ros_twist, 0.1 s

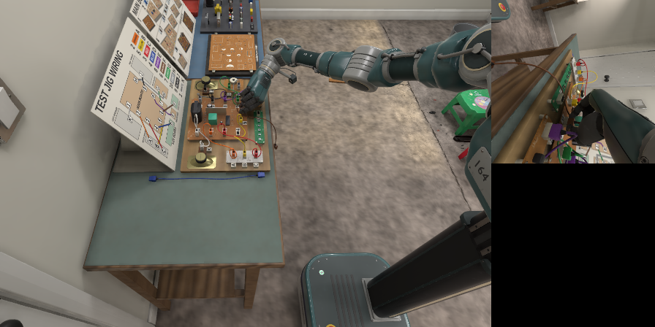R 464 -528 821, 70 9 -71, 1 99 14, 2, tips 12 35 124, 16 60 125, 6 45 63, -10 43 56, -22 42 51. Base. Camera 482 216 1550, -3 -57 -82, -100 2 1

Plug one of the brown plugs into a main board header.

twist: {linear: {x: 0.000, y: 0.000, z: 0.005}, angular: {x: -0.09, y: -0.01, z: 0.04}}
gripper: {position: 0.000}
thumb: {thumb_x: 0.000, thumb_y: 0.000, thumb_z: 0.000}
index: {index_x: 0.000, index_y: 0.000, index_z: 0.000}
middle: {middle_x: 0.000, middle_y: 0.000, middle_z: 0.000}
ring: {ring_x: 0.000, ring_y: 0.000, ring_z: 0.000}
little: {little_x: 0.000, little_y: 0.000, little_z: 0.000}
cmd_vel: {linear: {x: 0.000, y: 0.000}, angular: {z: 0.00}}
